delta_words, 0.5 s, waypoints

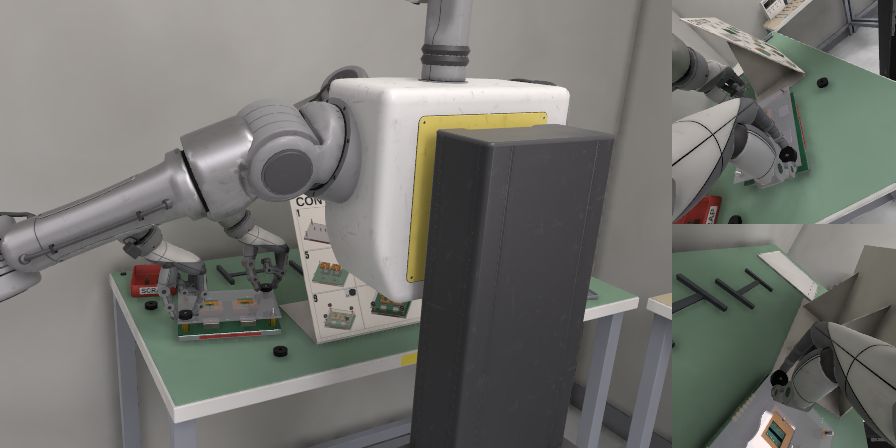R -128 528 1249, 0 100 0, 88 0 47, 10, tips 16 32 133, 16 70 135, 7 47 74, -11 44 66. L -268 528 1101, 0 100 0, -88 1 -47, 11, tips 15 -31 134, 16 -70 136, 7 -47 74, -11 -44 66. Base. Camera 589, 1 30 96, 100 -4 0

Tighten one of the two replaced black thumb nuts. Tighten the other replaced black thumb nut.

R left 11 near 12 tipaway 0 close 10t500513496i502483494m500500494r500502495 L left 10 down 1 near 12 tipaway 0 close 11t500485496i503519494m500499494r500498495 B500500500
